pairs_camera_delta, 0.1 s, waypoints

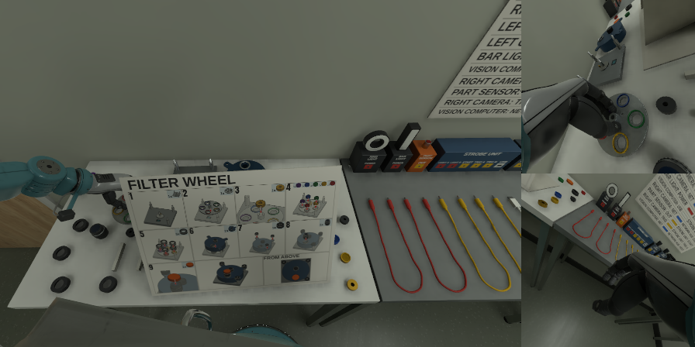R 475 378 377, 0 61 79, 18 -78 60, 44, tips 15 17 124, 24 76 126, 7 77 125. L -375 83 689, 0 61 79, -77 50 -39, 15, tips 15 -27 125, 24 -59 125, 6 -55 126. Base. Head 10 52. Camera 616, 0 -61 -79

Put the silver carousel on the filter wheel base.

R: position x=+0 y=-1 z=+0 rotation rx=-0.2 ry=+0.0 rz=+0.0 grip=+1 thumb thumb_x=+0 thumb_y=+1 thumb_z=+0 index index_x=+0 index_y=+0 index_z=+0 middle middle_x=-1 middle_y=+0 middle_z=+0 | L: position x=+0 y=+1 z=-1 rotation rx=-0.5 ry=+0.0 rz=+0.0 grip=-15 thumb thumb_x=+2 thumb_y=-17 thumb_z=-5 index index_x=-1 index_y=+9 index_z=-2 middle middle_x=+0 middle_y=+5 middle_z=-4 | base forward=+0 left=+0 turn_left=+0.0 | head pan=-0.3 tilt=+0.1
